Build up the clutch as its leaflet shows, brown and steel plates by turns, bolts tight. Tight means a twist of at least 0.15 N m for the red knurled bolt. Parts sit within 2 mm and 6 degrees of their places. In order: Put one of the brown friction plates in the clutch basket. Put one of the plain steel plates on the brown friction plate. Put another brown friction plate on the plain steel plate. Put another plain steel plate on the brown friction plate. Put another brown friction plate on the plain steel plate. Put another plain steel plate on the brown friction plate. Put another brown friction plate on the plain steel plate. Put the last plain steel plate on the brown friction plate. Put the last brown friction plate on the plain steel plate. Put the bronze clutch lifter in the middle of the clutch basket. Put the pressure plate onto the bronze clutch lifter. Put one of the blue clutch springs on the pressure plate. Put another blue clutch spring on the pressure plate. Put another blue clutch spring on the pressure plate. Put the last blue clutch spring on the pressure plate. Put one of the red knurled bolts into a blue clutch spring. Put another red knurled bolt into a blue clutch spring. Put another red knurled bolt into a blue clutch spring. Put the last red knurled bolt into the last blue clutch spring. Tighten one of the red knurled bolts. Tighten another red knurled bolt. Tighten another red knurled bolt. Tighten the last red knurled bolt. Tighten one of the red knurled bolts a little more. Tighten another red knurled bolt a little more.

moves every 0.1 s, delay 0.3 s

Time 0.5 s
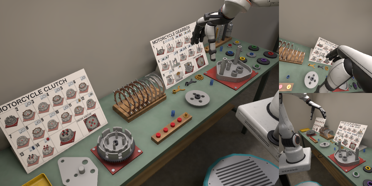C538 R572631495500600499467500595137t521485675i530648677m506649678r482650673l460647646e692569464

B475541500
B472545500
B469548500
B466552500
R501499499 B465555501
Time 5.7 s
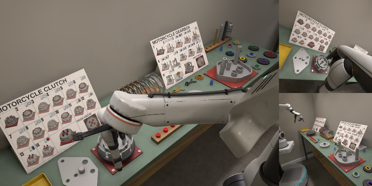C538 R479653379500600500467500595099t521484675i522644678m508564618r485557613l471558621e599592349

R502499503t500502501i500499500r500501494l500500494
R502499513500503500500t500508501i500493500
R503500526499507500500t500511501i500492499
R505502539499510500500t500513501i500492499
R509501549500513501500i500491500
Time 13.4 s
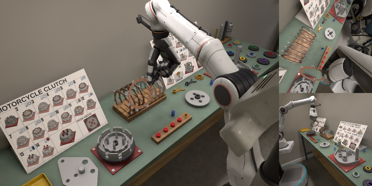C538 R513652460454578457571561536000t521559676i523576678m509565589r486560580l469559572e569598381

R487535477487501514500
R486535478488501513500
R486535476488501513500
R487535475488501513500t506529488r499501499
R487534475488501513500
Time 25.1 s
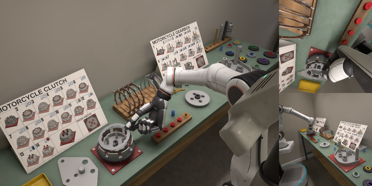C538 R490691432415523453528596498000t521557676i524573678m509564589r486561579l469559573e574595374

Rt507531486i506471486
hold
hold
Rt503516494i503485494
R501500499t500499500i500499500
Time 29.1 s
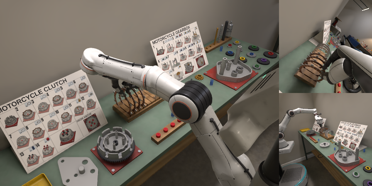C538 R484679480508599507574490566000t521551677i522583678m509562606r486557594l470556584e539612385

hold
hold
Rt500504500i501497500
Rt500506500i501495500
Rt500506500i501495500
Rt500506500i500495500
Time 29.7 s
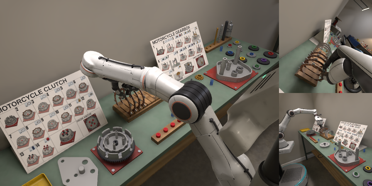C538 R484681480507599507574490567000t522551677i523582678m509562606r486557594l470556584e539612385

Rt500501499i500498499
Rt501512495i502487495m500500498r500500498l500500498
Rt502524490i504477490m500499495r500500496l500500496
R501492499500504501500t504532486i506470486r500500496l501501496
R502482499499508502500t504530487m500500495r500500496l501501496
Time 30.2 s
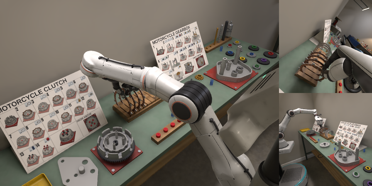C538 R484680480507599507574490567000t521556677i523577678m509562606r486557594l470556584e539612385

R504472498497512504500m500500495r500500496l501501497
R506467493495513506500m500500496r500501496l501501497
R509468481492509510500m500500496r500501496l500501497
R512473471488503512500m500500496r500501496l500501497
R515477468486501513500m500500496r499501496l500501497
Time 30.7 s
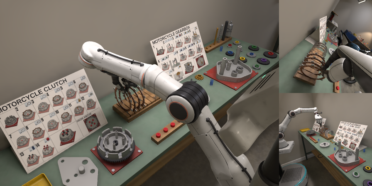C538 R485670478502600502584497554000t521559676i523576678m509561597r486557586l470557578e538615388

R515484468486500514500m500500496l500501497
R514490470486500514500m500501497r500502498
R513492472486500514500
R513496475486500514500m500502498r500502498
R513499477487501514500
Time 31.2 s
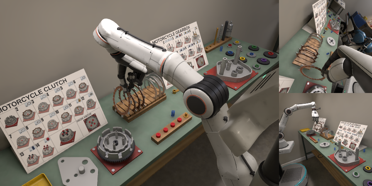C538 R490660461477595480582530548000t521559676i523576678m509562591r486559581l469559573e552604381

R512504479487501513500
R509509481486500513500
R507515483486500514500
R507518484487500514500
R507521485487500514500
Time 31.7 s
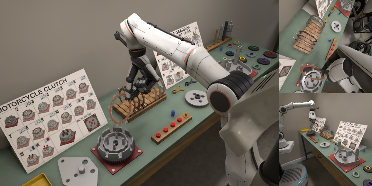C538 R493661447454579459571560536000t521559676i523576678m509564589r486560580l469559572e565597376

R506523487487500513500
R504527489487501513500
R502528489488501513500
R502528488488500514500
R502528488488500514500
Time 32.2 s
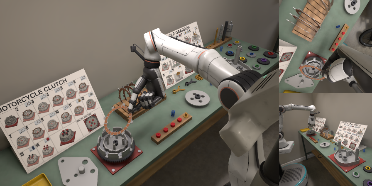C538 R494672439437551442552584518000t521559676i523576678m509564589r486560580l469559572e570596376

R503528490488501512500
R503525491489501510500
R502518492493501508500
R502512494496500505500
R501505496498500502500
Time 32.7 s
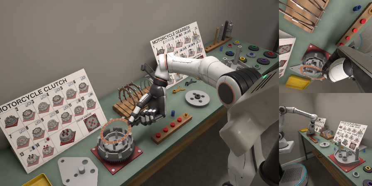C538 R494685432427521434530595497000t521559676i523576678m509564589r486560580l469559572e571599384

hold
R501499499500500500500
hold
hold
R501505500504500500500
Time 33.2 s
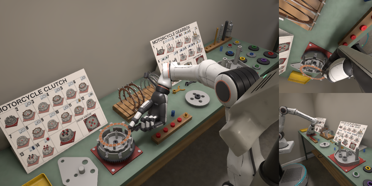C538 R494688431426514434525597493000t521559676i523576678m509564589r486560580l469559572e571600386

R502511500508500501500
R502514499507500501500
R501513498504500501500
R501509499
R501504499501501500500
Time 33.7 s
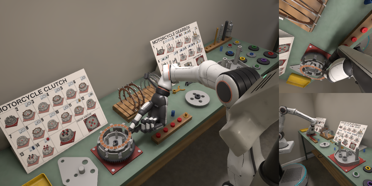C538 R494692431426518435524597500000t521559676i523576678m509564589r486560580l469559572e571599384

hold
hold
hold
R501499500t503515495i503485494
Rt500499500i500499500
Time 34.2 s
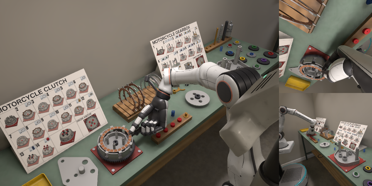C538 R494695431426519436524597502000t521559676i523576678m509564589r486560580l469559572e571599384

Ri500501500
R500499499t500499500i500502500
Rt500499500i500502500
R502498501t500498500i499503500
R510497503t500499499
R517494505i499503500
R515487505i500501500
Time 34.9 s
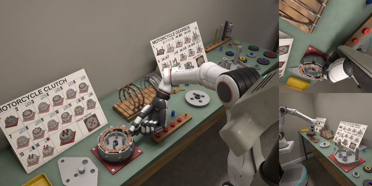C538 R494695431426519436524597502000t521555676i523578678m509564589r486560580l469559572e571599384

R508482503t500498500m500500503r500498503l501498503
R503486501t500498501i500501500m500498509r500497509l501497508
R501492499500499500500t501498501m500499506l500499506
R501497499m499499509l500499503
Rt500499500m499499507r500500503l500500502
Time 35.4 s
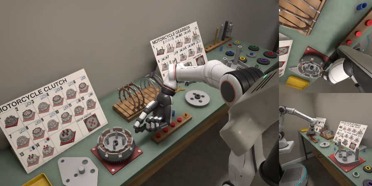C538 R500689433426520436524597502000t521553676i523580678m509564591r486559582l470557574e574598382

Rm500499507r500500503l500500502
Rm500500503r500500503l500500502
R501498501501500500500t500499500i500501500m500500502r500500503l500500502
R503495507503500497500r500500503l501500502
R505491515506499494500l501500502
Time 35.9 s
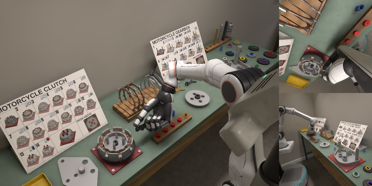C538 R500688433426520435524597502000t521552676i523581678m509561604r486557591l469556581e574598382

R507487522510499491500
R508485528512498488500l500499501
R508483532513498487500
R507483533514498487500
R507484533514498487500
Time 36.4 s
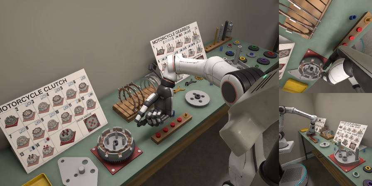C538 R502686440429531437532594511000t521551676i523582678m509562605r486557594l470556584e573598382

R508485532514499487500
R507485531514499487500
R506485530514498487500
R505487531513498487500
R505489532514498487500
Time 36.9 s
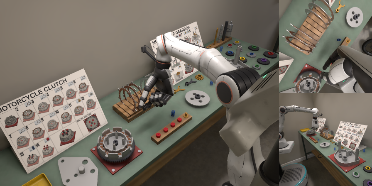C538 R508679460445565448555575536000t521551676i523582678m509562605r486557594l469555584e569599384

R504492533514498487500
R503493534514499487500
R502495534514499487500
R501496534514498487500
R500498534514498487500
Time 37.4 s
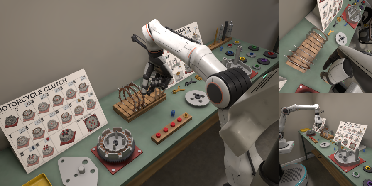C538 R511674480466587466569548554000t521551676i523582678m509562605r486557594l469555584e563604390

R499500535514498487500
R497502535515498487500
R496504534515498487500
R497505531514498488500
R500505528512499490500
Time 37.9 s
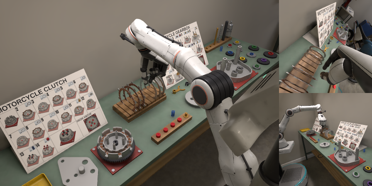C538 R513673498487598485575519564000t521551676i523582678m509562605r486557594l469555584e556610395

R501511517508499494500
R501517506
R501519500
R501517499501500500500
R502511498
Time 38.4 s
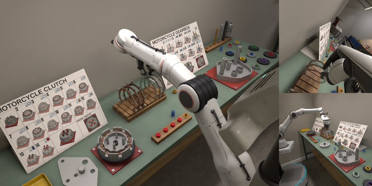C538 R513677515507600506574491567000t521551676i523582678m509562605r486557594l469555584e548617400

R502504498
hold
hold
Rt500502500i500499500
Rt500504500i500497500
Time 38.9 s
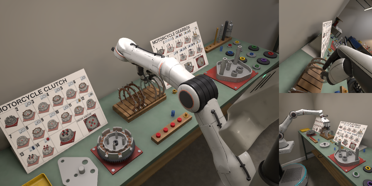C538 R513684515507599507574490567000t521551676i523582678m509562605r486557594l469555584e548617400

hold
Rt500504500i500497500
Rt500504500i500497500
Ri500497500
Rt500501500
Rt501510496i502490496m500500498r500500498l501500499
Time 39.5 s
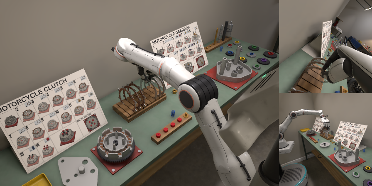C538 R513684515507599507574490567000t521556676i523578678m509562605r486557594l469555584e548617400

R501498499500501500500t502522491i504479491m500500495r500500496l501501496
R501491500499505501500t504530486i506471486r500500496
R502482500499508502500t503529488i505472487m500500495r500500496l501501496
R503472499498512503500m500500496r500500496l501501497
R505464496497514505500m500500496r500500496l501501497
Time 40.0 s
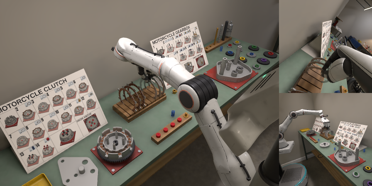C538 R513684515507599507575490566000t522559676i524576677m509562602r486557591l470556582e548617400

R511457490496509506500m500500496r499501496l500501497
R519453482495504508500m500500496r499501496l500501497
R522454475493502510500m500500496r500501496l500501497
R523459470491502511500m500500496r500501496l500501497
R520473463490502513500
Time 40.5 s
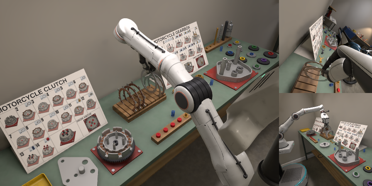C538 R517664510498600501586502551000t521559675i524576677m509562594r486558584l470558576e548620404

R519485457489503514500t504528488m500501497r499502498
R514495456488503515500
R507502458488502515500
R498510462488502515500m500501500r500502499
R491516464488503515500
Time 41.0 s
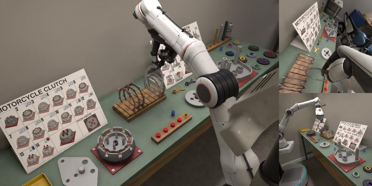C538 R524651492475596487585528545000t521559675i524576677m509563590r486559580l469559573e560608395

R486521465488503515500
R484523465489503515500
R482526466489503516500
R481527467489502516500
R480530466489503515500
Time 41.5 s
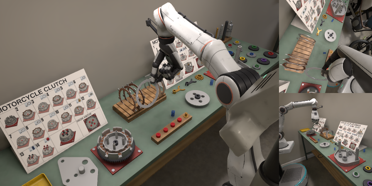C538 R517660469446578469572562530000t521559675i524576677m509564589r486561580l469559573e571598380

R480530465489503515500
R479530465489503516500
R479528467490503516500
R478528467490503515500
R479527467490503514500
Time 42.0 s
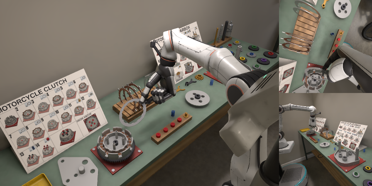C538 R505673452427554459554583514000t521559675i524576677m509564589r486561580l469559573e575595375

R482524471491503513500
R486519476493502510500t505528488
R492513483496501506500
R497506490498501503500
R500502495
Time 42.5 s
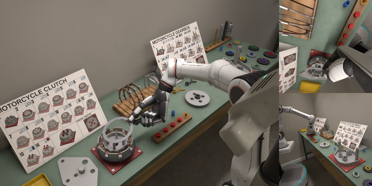C538 R492686435413523456529596494000t521559675i524576677m509564589r486561580l469559573e575595373

hold
hold
hold
R499505499502499500500
R497510498504497499500
R498510498504498499500
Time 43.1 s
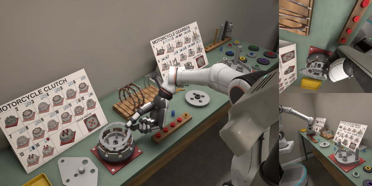C538 R491688432412520457526596493000t521559675i524576677m509564589r486561580l469559573e576595373

R500507500
R502504500
hold
R502499499t506528488
hold
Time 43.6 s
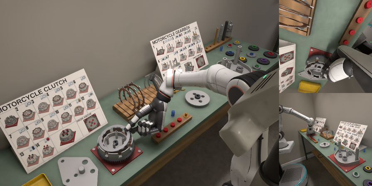C538 R489693432414523455527596498000t521559675i524576677m509564589r486561580l469559573e575595374

hold
hold
Rt503514495i502486495
R501500499t499500500i500499500
R500500499t500499500i500501500
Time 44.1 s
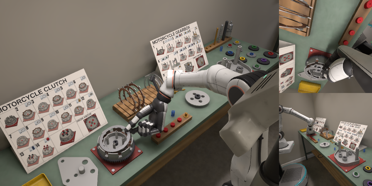C538 R490693432414524456527596498000t521559676i524576677m509564589r486561580l469559573e575595373

R500499499t500499500i500501500
Rt501499499i500502499
R502499500t501499500i500503500
R510498503t501499499i500504500
R518495507i499505501
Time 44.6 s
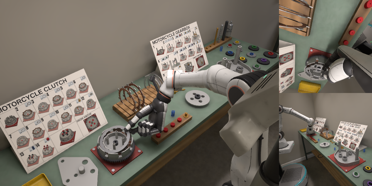C538 R490693432414524456527596498000t521556676i524577677m509564589r486561580l469559573e575595373

R518483511502499498500
R513471513504498495500t499497501i499500501m500500503r500499502l501498503
R505470517508497491500t500496501i499500500m500498509r500499505l500499505
R500477520510496487500i499500500m500499506r500495507l500499504
R496482521511495486500i500501500m500499509r500498508l501498507
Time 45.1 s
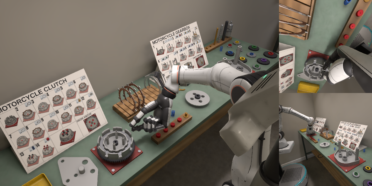C538 R497687436415528456531595501000t522554675i523582678m509564590r486561580l469558573e577594371

R495483520511495486500m500499508r500499507l501498506
R495483520512495486500i500501500r500501505l501499505
R496485519512496486500m500500503r500500503
R496486519512496486500t500499501l500500502
R495486519512495486500
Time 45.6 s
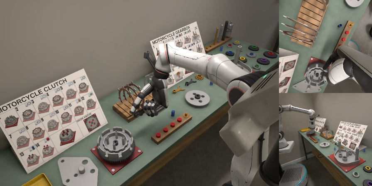C538 R497678448430557458553582523000t522551676i523582678m509561604r486558592l470556583e573595372

R493487519512495486500r500500501
R492488519512496486500
R493490520512496486500
R493492520512496486500
R493494520512496486500
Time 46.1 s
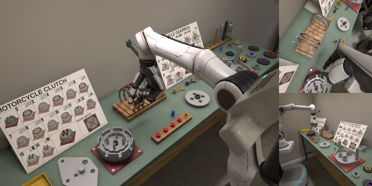C538 R496673458450580467568560541001t521550677i523583678m509562605r486557594l469556585e568597375

R493496520512496486500
R492498520512495486500
R491499519512495486500
R491500519512496486500
R492501520512496486500
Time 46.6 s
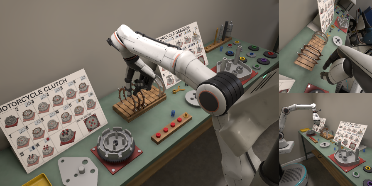C538 R493670472478596485577527558001t521550677i523583678m509562605r486557594l469556585e555603382

R493503519511496486500
R493505517510496488500
R496511510507497492500
R499517504504499497500
R501518500
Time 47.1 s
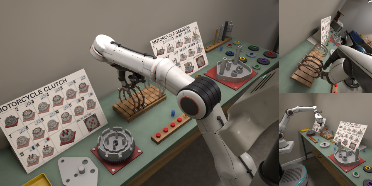C538 R491671482503600502575497566001t521550677i523583678m509562605r486557594l469556585e545609386

R501516499501500500500
R501510499
R500506499
hold
hold
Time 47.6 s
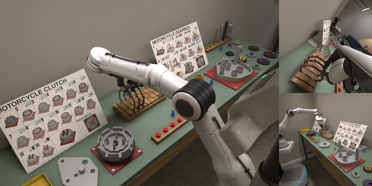C538 R490680485508599507574490567001t521550677i523583678m509562605r486557594l469556585e542611386

hold
Rt500504499i500498500
Rt500506499i500496500
Rt500505500i500496500
Rt500503500i501495500
Rt500503500i501495500
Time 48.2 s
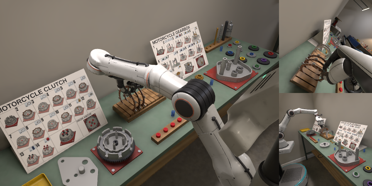C538 R490681485508599507574490567000t522552677i523582678m509562605r486557594l469556585e542612387

Rt500502500
Rt501511496i502490496m500500499r500500498l501500498
Rt502522491i503479490m500500496r500500496l501500496
Rt503531486i505471485m500500495r500500496
Ri506471486m500500495r500500496l501501496
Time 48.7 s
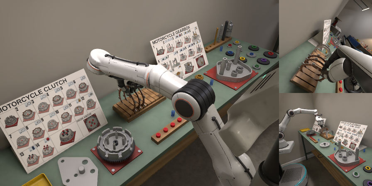C538 R490681485508599507574490567000t522556677i524576678m509562605r486557593l470556584e542612386

R502497499m500500495r500500496l501501496
R501490500500504501500t503528488m500500496r500500496
R501481501499508503500m500500496r500501496l500501497
R503472497497512505500m500500496r499501496l500501497
R506467491495513506500m500500496r499501496l500501497
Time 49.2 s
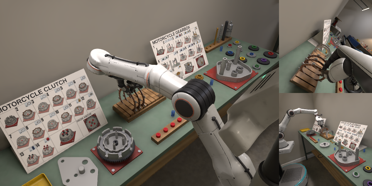C538 R490679485507599507576490565000t521559676i523576677m509562597r486557586l470557578e541612387

R510468479491509509500t504529488m500500496r499501497l500501497
R514472469488504512500
R516478467486501514500m500501498r500502498l500501498
R516485469486500514500
R515491472486500513500
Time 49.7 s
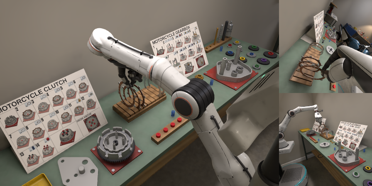C538 R492664476493600495586509551000t521559676i523575677m509562591r486558581l469559573e545610387

R514493472486500513500m500501499r499502499
R512497473486500514500
R511501473486501514500
R509506475486501514500
R507510478487500513500
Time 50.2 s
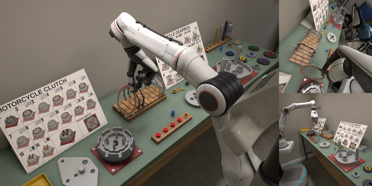C538 R497660461470592473580539545000t521559676i523575677m509564589r485561579l469559572e557602381

R504514480487500513500
R502517482487500514500
R501522484486500514500
R501526485487501513500
R499528485487501513500t505529488
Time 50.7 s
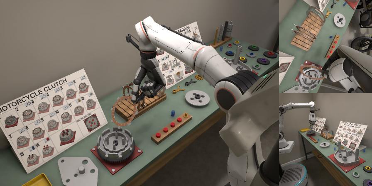C538 R498665446446569451564571530000t521559676i523575677m510564589r485561579l469559572e569596376

R497528483487501514500
R497528484487501514500
R497529484488501513500
R497526485489500512500
R499521487491500510500
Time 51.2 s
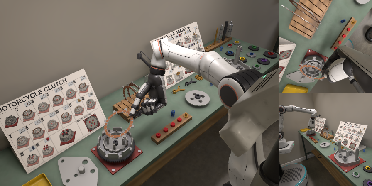C538 R495678437432538438543590508000t521558676i523575677m510564589r485561579l469559572e571597379

R500515491493501507500
R501509494496501504500
R501504497
R501501498
hold
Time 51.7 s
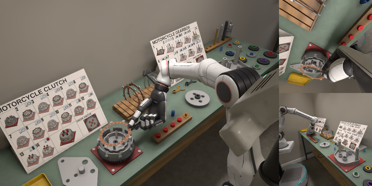C538 R493687431426517434528596494000t521558676i523575677m510564589r485561579l469559572e571599384

hold
hold
R501506500503499500500
R500512500507498501500
R500514499506498501500t506529487i505472487
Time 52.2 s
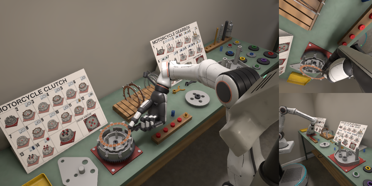C538 R493688431426517434528596494000t521558676i523575677m510564589r485561579l469559572e571599384

R500513499504499500500
R501508499
R501503499
hold
hold
